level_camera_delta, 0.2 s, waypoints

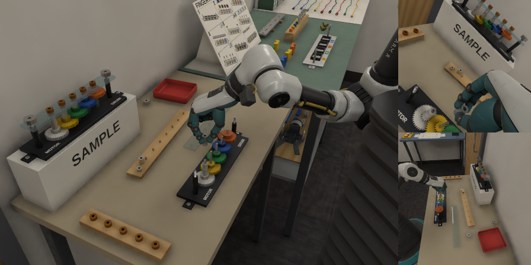R 15 493 652, -6 100 -3, -98 -6 20, 3, tips 15 36 124, 25 53 125, 6 56 125, -10 42 56, -22 42 51. Base. Camera 608, 0 59 81, 100 0 0

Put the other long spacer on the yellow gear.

R515503495500499500497t502511497i498494498m500495497r500500500l501499501 B500500500
